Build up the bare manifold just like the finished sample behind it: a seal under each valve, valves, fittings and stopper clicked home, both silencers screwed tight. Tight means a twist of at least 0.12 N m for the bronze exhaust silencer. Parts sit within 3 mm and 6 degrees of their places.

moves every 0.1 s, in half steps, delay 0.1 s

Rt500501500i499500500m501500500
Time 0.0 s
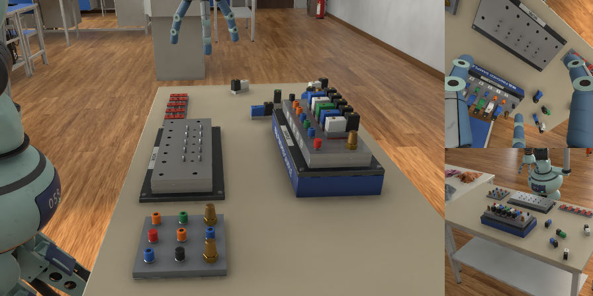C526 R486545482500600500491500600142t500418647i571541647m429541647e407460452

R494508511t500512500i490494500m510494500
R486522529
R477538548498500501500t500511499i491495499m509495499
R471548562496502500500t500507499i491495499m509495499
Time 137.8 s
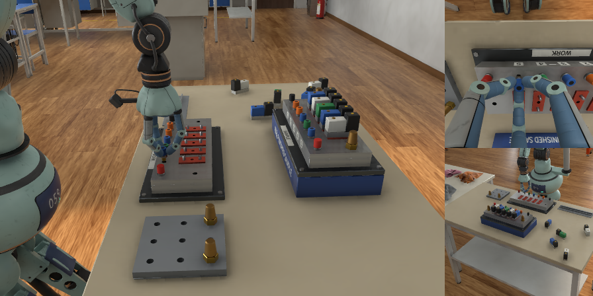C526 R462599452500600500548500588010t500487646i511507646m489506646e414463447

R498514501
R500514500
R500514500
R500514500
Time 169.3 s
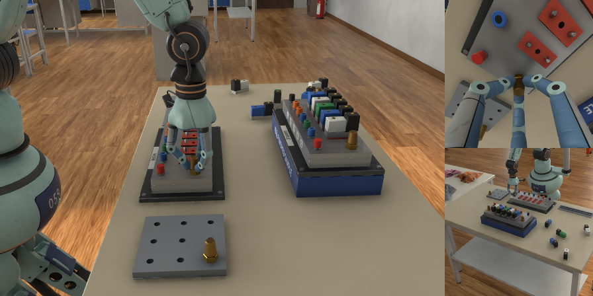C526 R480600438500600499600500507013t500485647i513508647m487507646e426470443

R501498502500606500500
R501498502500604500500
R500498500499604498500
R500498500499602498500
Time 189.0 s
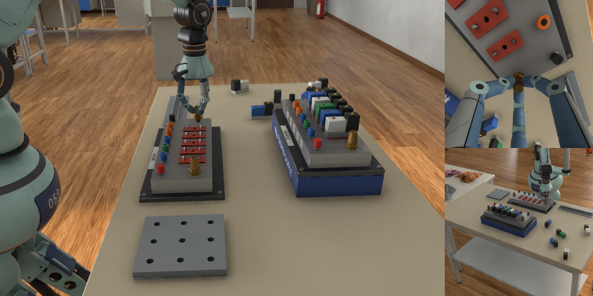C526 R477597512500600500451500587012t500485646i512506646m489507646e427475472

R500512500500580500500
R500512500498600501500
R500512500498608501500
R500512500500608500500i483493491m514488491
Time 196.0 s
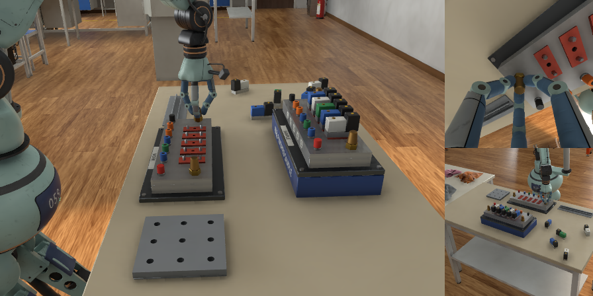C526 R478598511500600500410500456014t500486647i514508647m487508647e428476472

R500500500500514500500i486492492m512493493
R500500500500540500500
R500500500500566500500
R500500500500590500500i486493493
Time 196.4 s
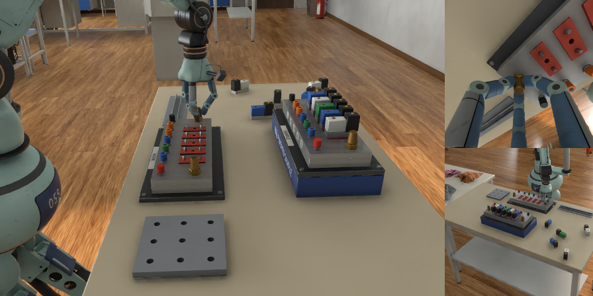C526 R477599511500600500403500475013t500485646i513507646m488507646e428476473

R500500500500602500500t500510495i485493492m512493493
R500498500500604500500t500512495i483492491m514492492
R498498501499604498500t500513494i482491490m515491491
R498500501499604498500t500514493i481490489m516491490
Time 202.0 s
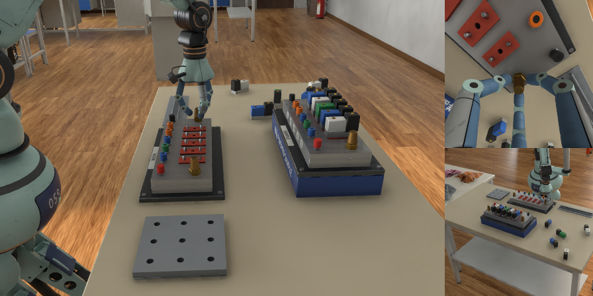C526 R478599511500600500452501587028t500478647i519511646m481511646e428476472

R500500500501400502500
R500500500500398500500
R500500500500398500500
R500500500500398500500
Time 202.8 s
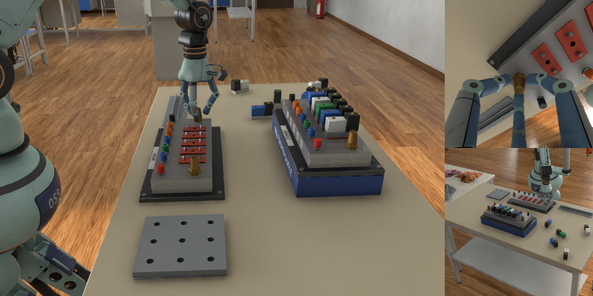C526 R478599511500600499409500460028t500478647i519511646m481511646e428476473

hold
hold
Rt500505500i496498500m504498500
hold
Rt500505500m504497500
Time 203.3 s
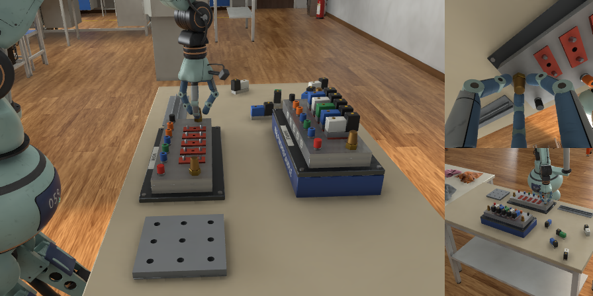C526 R478599511500600499410500456024t500480647i518510646m483510646e428476473

Rt500505500i496498500m504497500
Rt500505500i496498500m504497500
Rt500505500i496498500m504498500
R500500500500504500500t500503498i497498498m503498498
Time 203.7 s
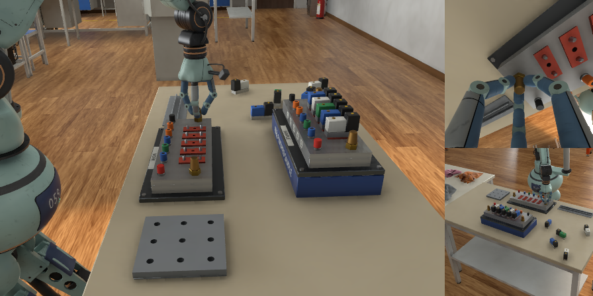C526 R478599511500600500410500456016t500485647i515509647m486508647e428476473

R500500500500528500500t500508495i491494494m510494494
R498502501500554500500t500513493i484491490m516491490
R500500500500578500500t500514493i483491490m517490490
R500498500500596500500m516490490
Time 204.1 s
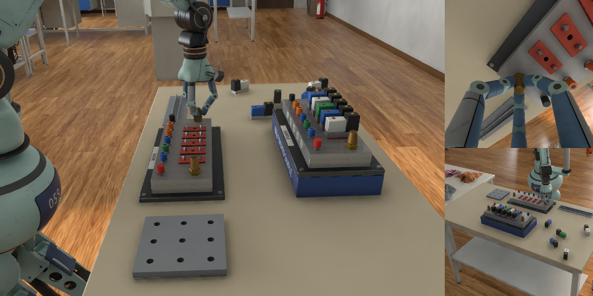C526 R478599511500600500401500483013t500486646i514507646m488507646e428476473

R500500500500604500500
R498500501500606500500
R498498501499604498500
R498498501499604498500
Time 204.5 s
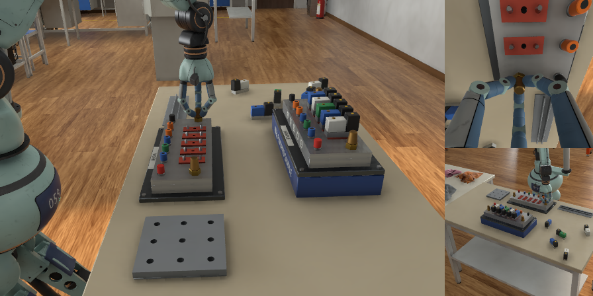C526 R478599511500600500418500558013t500486646i514507646m488507646e428476473

R498500501500606500500
R498498501500604500500
R499498503500604500500
R499500503500606500500
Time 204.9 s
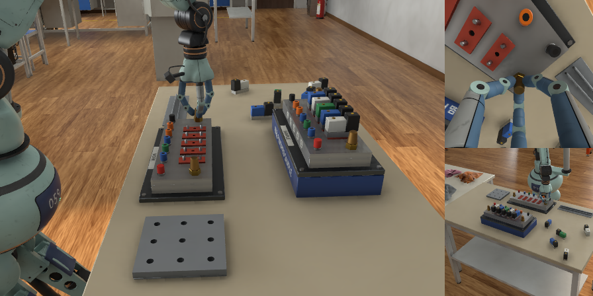C526 R478599511500600499485501599013t500486646i513507646m488507646e428476473

R499498503500604500500
R499498503499604498500
R499498503501604497500
R499498503502604499500
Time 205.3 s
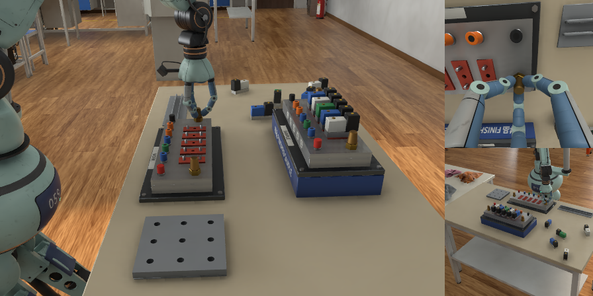C526 R478599511500600499560501580013t500486646i513507646m488507646e428476473

R499498503500606500500
R499498503500606500500
R501498502499602498500
R501498502499604498500
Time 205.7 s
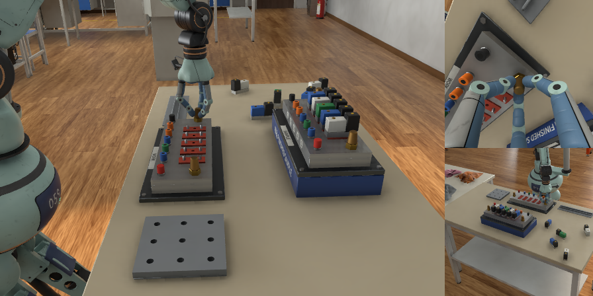C526 R477599511500600499599500513013t500486646i513508646m487507646e428476473

R501498502502606499500
R501498502502604499500
R501498502499604498500
R501498502499604498500
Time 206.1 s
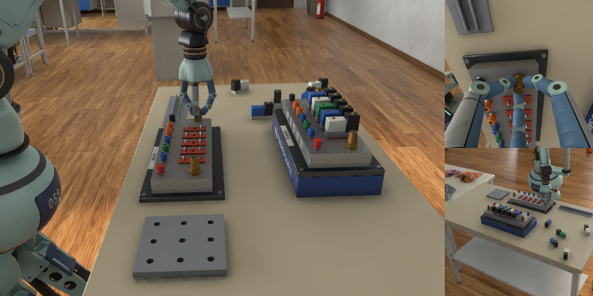C526 R477599511500600500578500438013t500486646i513508646m487507646e428476473

R501498502500604500500
R501498502500604500500
R501498502499604498500
R500498500499606498500
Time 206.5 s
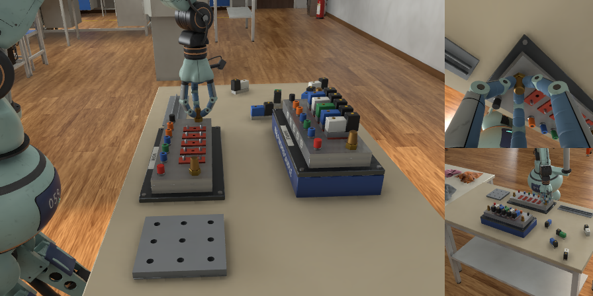C526 R477599511499600500511500401013t500486646i513508646m487507646e428476473

R500498500499604498500
R500498500500596500500
R500498500500560500500
hold
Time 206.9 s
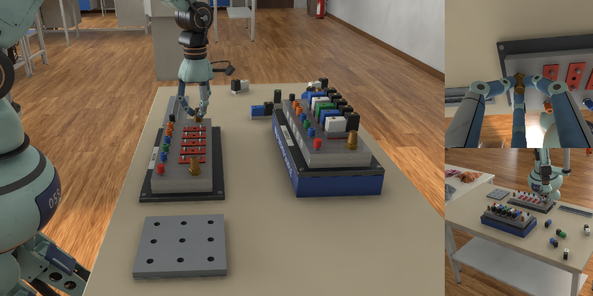C526 R478599511499600500442500419013t500486646i513508646m488507646e428476473

hold
R500498500500500500500
Rt500510495i488493494m512492493
R500498500500494500500t500503498i496498498m504497498
R500500500500482500500t500499500i501500500m499501500
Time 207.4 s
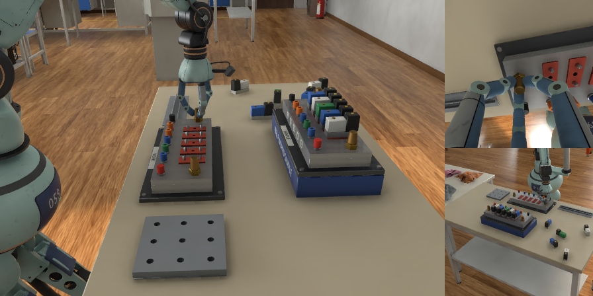C526 R478599511500600500439500421013t500486646i513508646m487507646e428476473

R500500500500454500500t500497500i503501500m497502500
R500500500500424500500t500495500i504502500m496503500
R500500500500406500500t500493500i506503500m495503500
R500500500500402500500t500495500i504502500
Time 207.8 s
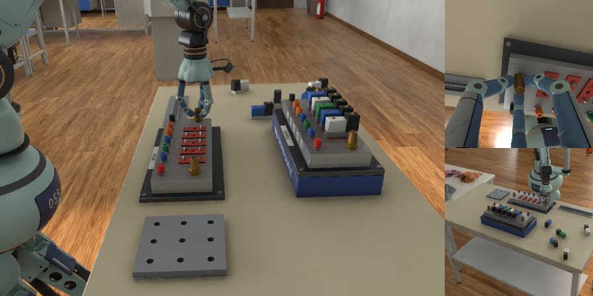C526 R478599511500600500478500403021t500482646i516509646m484509646e428476473

R500500500501400502500i502501500m498501500
R500500500501398502500
R500500500500398500500
R500500500500398500500
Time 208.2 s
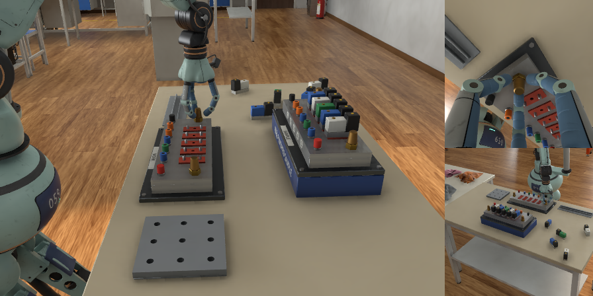C526 R478599511500600500552500414028t500478646i519511646m481511646e428476473

R500500500500398500500
R500500500501398502500
R500500500501398502500
R500500500500398500500
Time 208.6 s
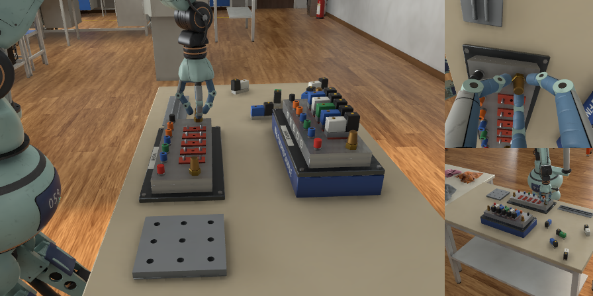C526 R478599512500600500597500475028t500478646i519511646m481511646e428476473

R500500500500398500500
R500500500500400500500
R500500500500398500500
R500500500500398500500
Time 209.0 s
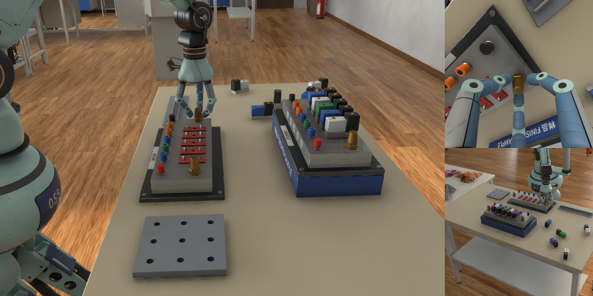C526 R478599511500600500587500550028t500478646i519511646m481511646e428476473

R500500500500398500500
R500500500498398501500
R500500500498398501500
R500500500501400502500
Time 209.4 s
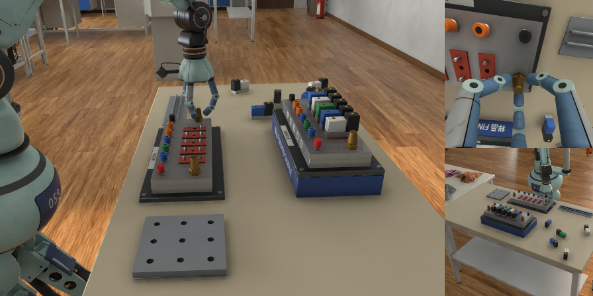C526 R478599511501600499526500596028t500478646i519511646m481511646e428476473

R500500500501400502500
R500500500500400500500
R500500500500396500500
R500500500500398500500
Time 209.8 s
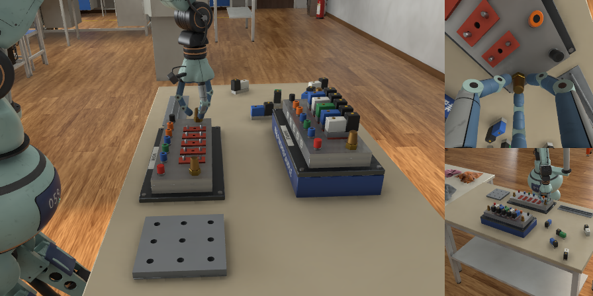C526 R478599511500600500452500588028t500478646i519511646m481511646e428476473

R500500500500398500500
R500500500500400500500
R500500500500398500500
R500500500500398500500
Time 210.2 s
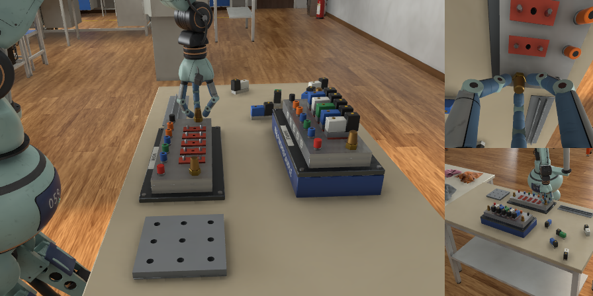C526 R478599511500600500404500529028t500478646i519511646m481511646e428476473

R500500500500400500500
R500500500500408500500
R500500500500442500500
R500500500500480500500
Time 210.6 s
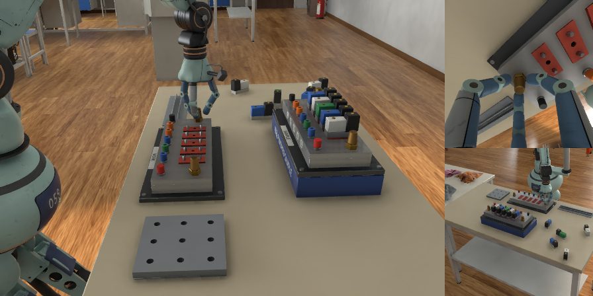C526 R478599511500600500408500460028t500478646i519511646m481511646e428476473

hold
hold
Rt500505500i496498500m504498500
hold
Rm504498500
